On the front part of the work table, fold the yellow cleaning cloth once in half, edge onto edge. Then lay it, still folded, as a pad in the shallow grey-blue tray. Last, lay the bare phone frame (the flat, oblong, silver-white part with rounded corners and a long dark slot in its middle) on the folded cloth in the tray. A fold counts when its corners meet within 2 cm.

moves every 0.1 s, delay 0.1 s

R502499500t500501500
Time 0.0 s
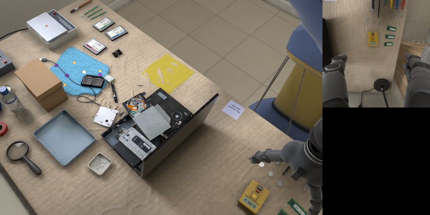C556 R576674307500600500570500429152t500408677i515590678m485590678e559569415

Rt500493496
Rt500509504
Rt500520508
hold
Rt500521506
Rt500521505
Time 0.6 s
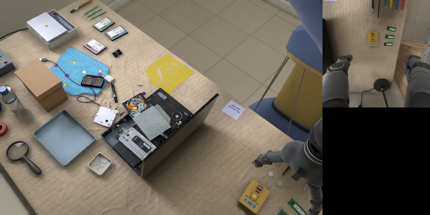C556 R576674307500600500570500429144t500423683i515590678m485590678e559569415

Rt500521504
Rt500521502
Rt500518501
Rt500513500
Rt500510499
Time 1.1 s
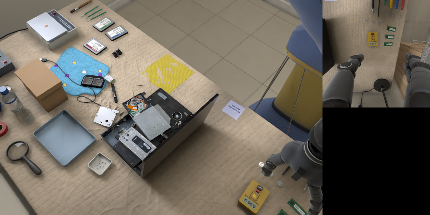C556 R576674307500600500570500429113t500455688i515590678m485590678e559569415

Rt500507499
Rt500506499
Rt500506499
Rt500506499
R502498500t500505498
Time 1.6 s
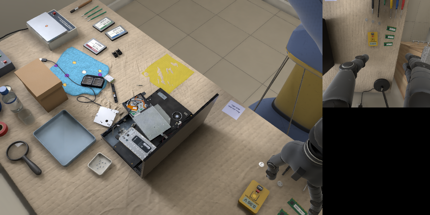C556 R576674307500600500570500429100t500468687i515590678m485590678e559569415

Rt500504498
R502498500t500504498
Rt500505498
Rt500506498
R502498500t500506497
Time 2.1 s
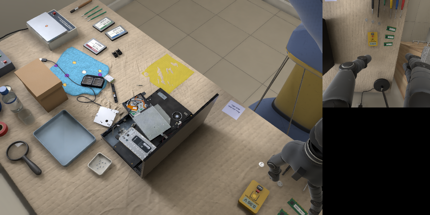C556 R576674307500600500570500429092t500476684i515590678m485590678e559569415

R502495501t500505497e500499498
R502490501t500505497e500493498
R502484500t500505497e500487497
R502479500t500505497e500483497
R501474500t500505497e501480498
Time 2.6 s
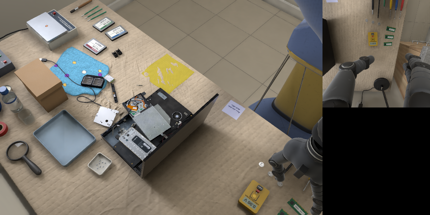C556 R576670307500600500570500429083t500484679i515590678m485590678e559565415

R501473500t500504497e502479498
R502475500e501480497
R502476500e501480497
R501478500e500482497
R501478500e500482497
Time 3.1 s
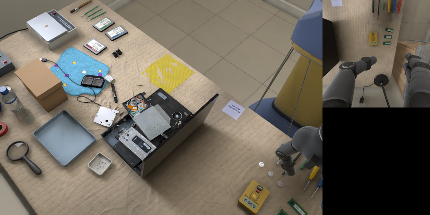C556 R576658307500600500570500429078t500490675i515590678m485590678e560553415

R502478500e500482497
R502478500e500481497
R502478500e500481497
R502479500e500482497
R502479500e500482497
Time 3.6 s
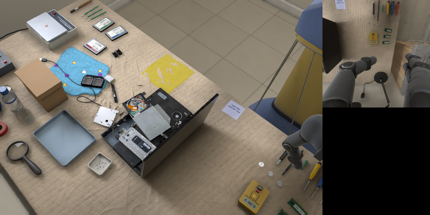C556 R576646307500600500570500429078t500490675i515590678m485590678e560542415

R502478500e500482497
R502478500e500482497
R502478500e500482497
R501477500e500481497
R501480500e499482497
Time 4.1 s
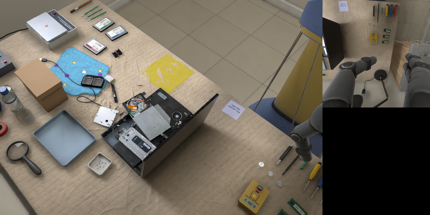C556 R576635307500600500570500429078t500490675i515590678m485590678e560531415

R502485500e498485497
R502491500e499492497
hold
hold
hold
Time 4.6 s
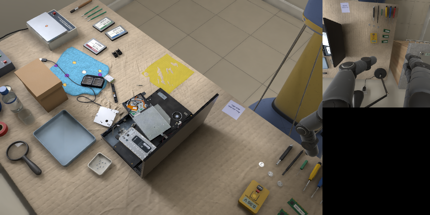C556 R576629307500600500570500429078t500490675i515590678m485590678e559524415

hold
hold
R497503510500497500500
R490509520500494500500
R483514529500491500500
R479516535500489500500
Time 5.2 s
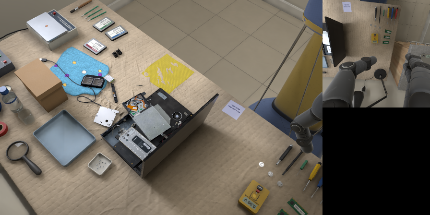C556 R574631310500600500573500432078t500490675i515590678m485590678e556524418

R477518539500488500500e474502531
R476519542500487500500
R477519542500486500500
R476520542500487500500
R475520542501487500500e478505533
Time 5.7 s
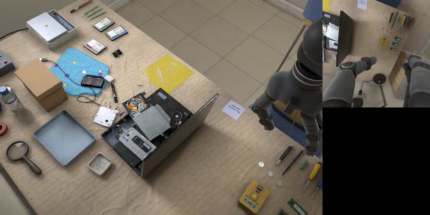C556 R561641331500600499586500450078t500490675i515590678m485590678e542525436

R475520543501487500500e481504533
R476519542500486500500e481505535
R476519542500486501500
R475519543501487501500
R476519542501487500500
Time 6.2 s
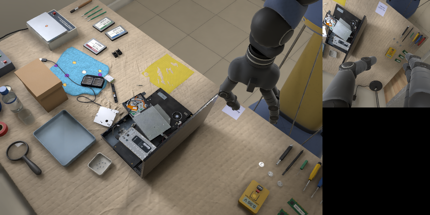C556 R547653354500600500596500473078t500490675i515590678m485590678e531527455

R475520541500487500500e474524539
R475519541500487500500e475526540
R474520543500487500500e475530541
R476520543501487501500e477531541
R478521543500487502500
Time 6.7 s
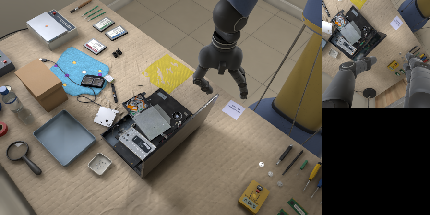C556 R534664376500600499600500497078t500490675i515590678m485590678e519538477

R481522542500487502500
R485523543499488504500e487526543
R489526544498489506500e486534547
R492528545497490507500
R494528544496490508500
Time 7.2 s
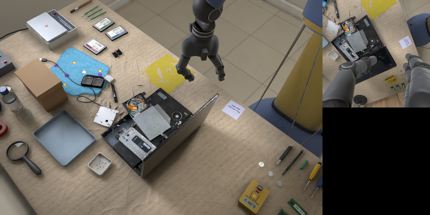C556 R523677399495600497598505520078t500490675i515590678m485590678e511552501

R496529544496491508500
R497529545497491508500
R497529544496491509500e502530554
R496530545496490509500e506532558
R496529545496490508500
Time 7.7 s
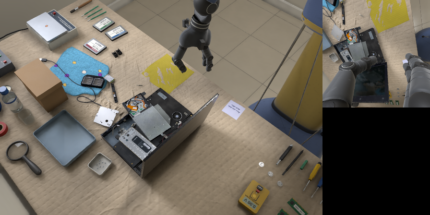C556 R520694423482598488591521536078t500490675i515590678m485590678e510567527

R496529544496491508500
R496526541496492508500
R497524537497492507500
R497522535497493507500
R497522533497494506500
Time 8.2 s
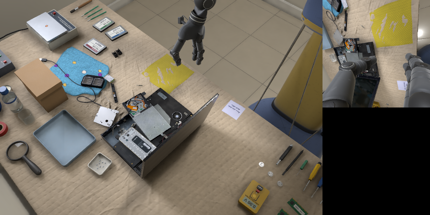C556 R517709445472593478580536549078t500490675i515590678m485590678e518587561

R497520531497494506500
R498520530497493506500
R498521531496493506500
R498520531496494506500
R500523530495495507500
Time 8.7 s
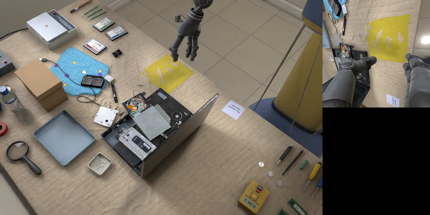C556 R515721461466589469569546556078t500490675i515590678m485590678e538608591

R503527528494495508500
R507529526493496509500e559521542
R509528522492497509500e545507531
R509523516493498507500e523494516
R507517510494499506500e502485503
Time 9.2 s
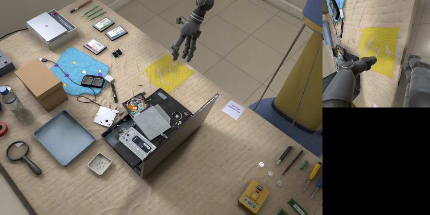C556 R517735475457580459557560556078t500490675i515590678m485590678e564619612

R506512505495500505500e489482495
R505508503e490488495
R503502501498500501500
hold
hold
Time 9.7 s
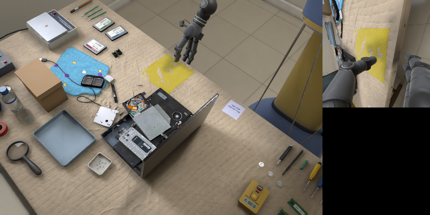C556 R519741478452575453553566552078t500490675i515590678m485590678e562613612

hold
hold
R501498498
R500498497
hold
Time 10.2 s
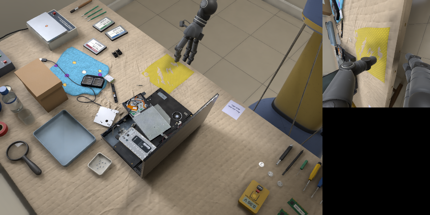C556 R519741478452574453553567552078t500490675i515590678m485590678e562613611

hold
hold
R497502502e494495496
R493506502e488493492
R495505501e491495494
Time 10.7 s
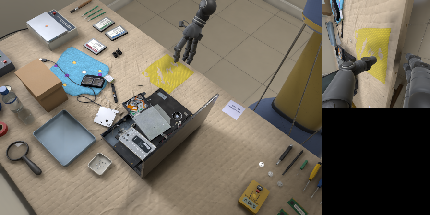C556 R517742478452574453553567552078t500490675i515590678m485590678e560613610

hold
hold
R501498500
hold
hold
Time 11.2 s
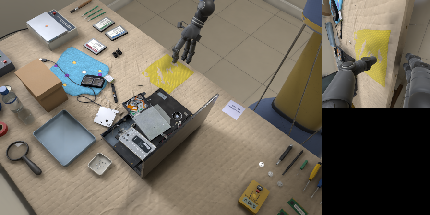C556 R516743478452574453553567552078t500490675i515590678m485590678e558611609

R501499501
hold
hold
hold
R501499500
R501501500e495496497
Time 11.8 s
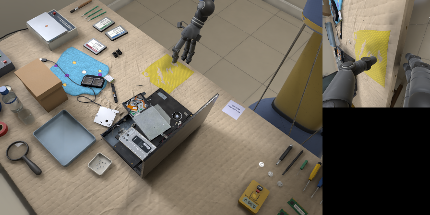C556 R516743478452574453553567552078t500490675i515590678m485590678e558611609

R501503500e492496494
R501504500e492497494
R501503500e492497494
R502503500e492497494
R502503500e493499494
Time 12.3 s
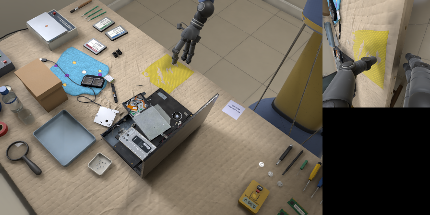C556 R516745478453574453553567552078t500490675i515590678m485590678e554610606

R501502500e494499495
R501503500e493499494
R502503499e493500494
R501503499e492498494
R501503500
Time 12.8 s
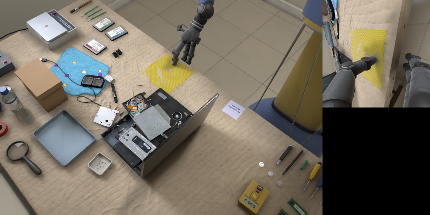C556 R516747478452574453553567552078t500490675i515590678m485590678e551609603

R502498500
R501497500t500503499
Rt500503499
Rt500501500
Rt500500501
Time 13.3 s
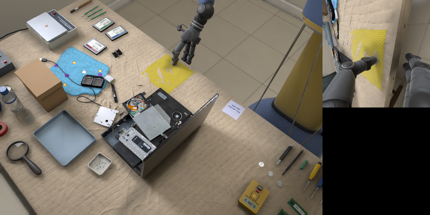C556 R516747478452574453553567552077t500491675i515590678m485590678e550608602

hold
R502499502
R504500505
R507499509
R509499511t500501499
R509499511
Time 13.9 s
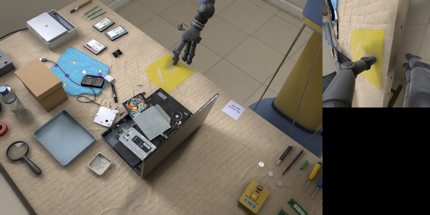C556 R517747480452574453553567552079t500489677i515590678m485590678e551608604

R509499509
R508499509
R508499510
R508499510
R508499510
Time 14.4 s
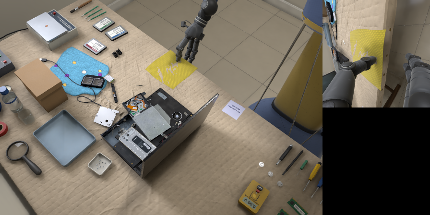C556 R521747486452574453553567552079t500489676i515590678m485590678e555606607

R507499508
R505500505
hold
R501499500
hold
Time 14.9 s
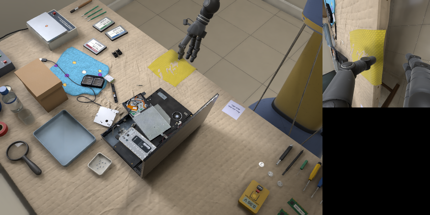C556 R524747489452574453553567552080t500488676i515590678m485590678e558605609

hold
Ri500501498m500501498
Ri500488504m500488504
Ri500484505m500484505
Ri500484505m500484505
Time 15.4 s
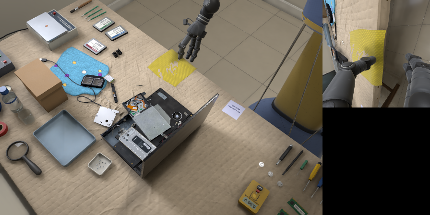C556 R524747489452574453553567552077t500489676i515588678m485588678e558605609

Ri500484504m500484504
Ri500483503m500483503
Ri500483502m500483502
Ri500483502m500483502
Ri500483501m500483501
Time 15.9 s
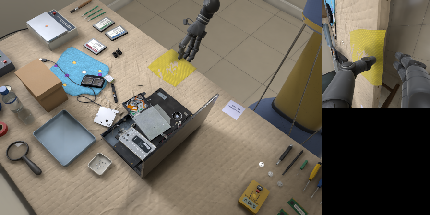C556 R524747489452574453553567552049t500489676i515561685m485561685e558605609

Ri500483500m500483500
Ri500483499m500483499
Ri500484498m500484498
Ri500484498m500484498
Ri500484497m500484497
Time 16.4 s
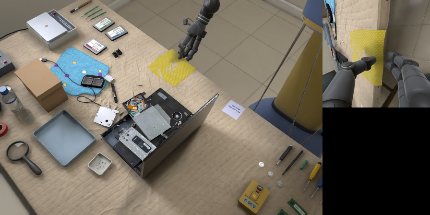C556 R524747489452574453553567552023t500489676i515535685m485535685e558605609

Ri500484496m500484496
Ri500486496m500486496
Ri500489496m500489496
Ri500493496m500492496
Ri500495497
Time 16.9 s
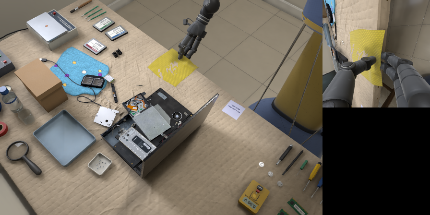C556 R524747489452574453553567552000t500489676i515512680m485512680e558605609

Ri500496497m500496497
Ri500496497m500496497
Ri500497497m500496497
hold
hold
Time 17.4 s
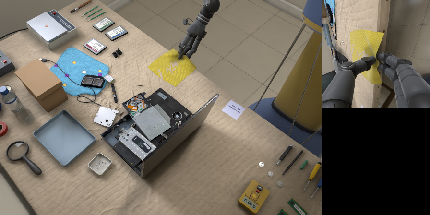C556 R524747489452574453553567552000t500489676i515506675m485507676e558605609

R499492497503498497500
R496484494506496494500
R494480492509496492500
R494481491510498490500i500498499m500498498
R493482491512499489500m500498499
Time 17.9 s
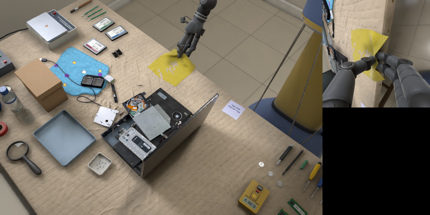C556 R522743487459580457555559559000t500489676i515506674m485506675e561603611

R492483491513499489500e473498480
R491484490513500489500e467502474
R492486489514500488500
R490487488515500487500
R490489488516500486500
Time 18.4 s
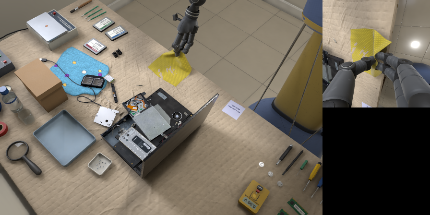C556 R519736483477594474563534569000t500489676i515506674m485505674e549604602

R490491488516501486500
R491492488517501486500
R491492487517500487500
R491494487516500487500
R491495487515500486500e464505442
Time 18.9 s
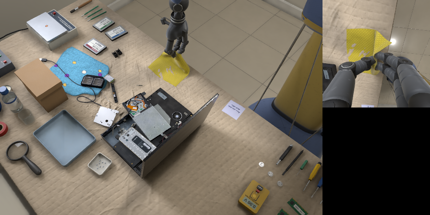C556 R514732478501600500568499573000t500489676i515506674m485505674e528610578

R492497488513499487500e469498446
R493498489511499490500e475491452
R494499492509499491500e477486453
R493500490510499489500
R491502488511499487500e475477432
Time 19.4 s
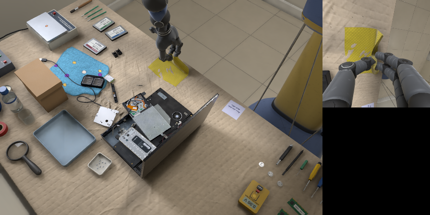C556 R510731474522595520564470571000t500489676i515506674m485505674e513607552

R490502487512499487500e476475425
R488500488512499487500e481478420
R490502488511499487500e485486421
R489507487509499489500e491495419
R488511486508499490500e495503418
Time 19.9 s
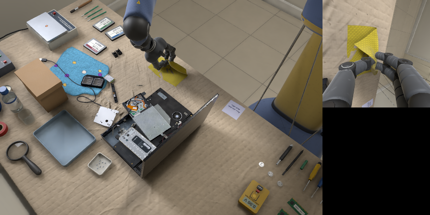C556 R504733468543582538552443563000t500489676i515506674m485505674e503597516

R490514488507499492500e499511427
R492513490505499494500e501512440
R497510495503499497500
hold
hold
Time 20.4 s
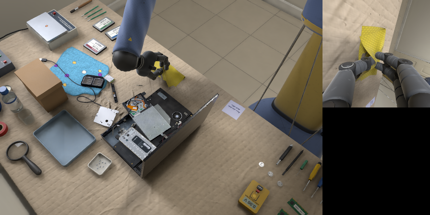C556 R499739463554570547543430557000t500489676i515506674m485505674e502600484

hold
hold
hold
R502498500
hold
